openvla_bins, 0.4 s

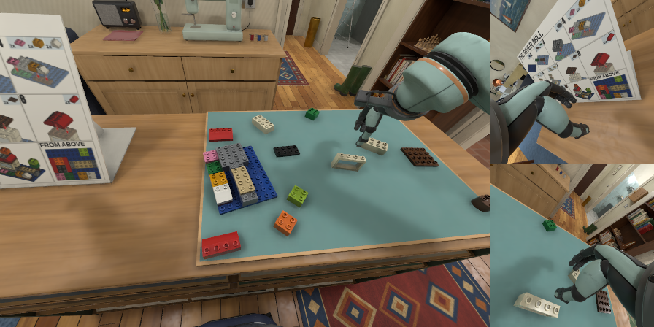R 272 -69 421, -5 64 76, 37 -70 61, 48, tips 13 9 104, 17 70 105, 4 70 105. L -366 7 226, -5 64 77, 74 54 -40, 44, tips 12 -11 104, 18 -67 105, 3 -67 105. Base. Head -9 32. Camera 347, 5 -64 -77

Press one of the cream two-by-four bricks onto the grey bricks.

180 119 147 127 147 150 150 128 128 128 128 128 128 128 128 128 128 128 128 128 128 128 140 128 128 128 128 128 128 128 128 128 128 128 128 128 128
